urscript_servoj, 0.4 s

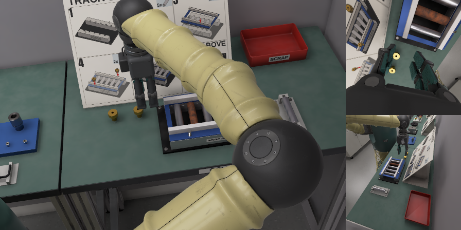R joints 121 19 78 107 118 82 -66, 599 112 948, 0 0 -100, -53 -85 0, 47. Torso joints 430. Camera 219 -543 1700, 38 55 -74, 77 -63 -7
servoj([2.1168, 0.3306, 1.3668, 1.8591, 2.0673, 1.4247, -1.1482])
rq_move(147)
set_torso([0.430])

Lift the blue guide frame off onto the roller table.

servoj([2.1194, 0.4254, 1.3516, 1.8771, 2.0540, 1.4520, -1.2183])
rq_move(160)
